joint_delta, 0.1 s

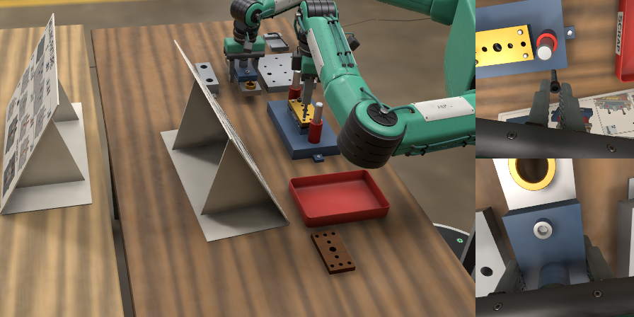R joints 91 26 -96 76 -88 85 -64, 701 -142 29, 0 0 -100, 92 39 0, 56. L joints 100 42 -83 114 102 -99 79, 507 158 170, 0 0 -100, -10 100 0, 12. Torso joints 523. Camera 508 1461 958, 9 -79 -61, -99 -16 5

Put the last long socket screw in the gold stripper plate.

R505501503504502505502490 L504445493485496516673488
